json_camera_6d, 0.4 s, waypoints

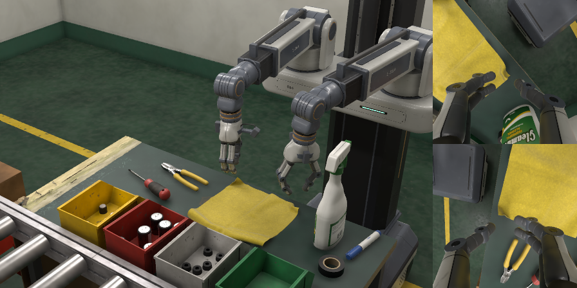R 48 58 1727, 5 87 48, -34 47 -81, 32, tips 0 -25 145, 12 24 147, -12 24 146. L 217 115 1623, -5 85 52, 98 -5 17, 31, tips 0 25 145, 12 -24 147, -12 -23 146. Camera 990, 0 -86 -50
{"right": {"position": [0.048, 0.058, 1.727], "rotation": [0.937, 0.124, -0.326, -0.345, 0.472, -0.812], "gripper": 0.032, "thumb": [0.000, -0.025, 0.145], "index": [0.012, 0.024, 0.147], "middle": [-0.012, 0.024, 0.146]}, "left": {"position": [0.217, 0.115, 1.623], "rotation": [-0.169, -0.519, 0.838, 0.985, -0.048, 0.169], "gripper": 0.031, "thumb": [0.000, 0.025, 0.145], "index": [0.012, -0.024, 0.147], "middle": [-0.012, -0.023, 0.146]}}

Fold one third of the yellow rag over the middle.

{"right": {"position": [0.056, 0.063, 1.723], "rotation": [0.987, -0.084, 0.135, 0.159, 0.478, -0.864], "gripper": 0.031, "thumb": [0.000, -0.025, 0.145], "index": [0.012, 0.024, 0.146], "middle": [-0.012, 0.024, 0.146]}, "left": {"position": [0.215, 0.116, 1.625], "rotation": [-0.169, -0.493, 0.853, 0.985, -0.070, 0.155], "gripper": 0.031, "thumb": [0.000, 0.025, 0.146], "index": [0.012, -0.024, 0.147], "middle": [-0.012, -0.024, 0.147]}}
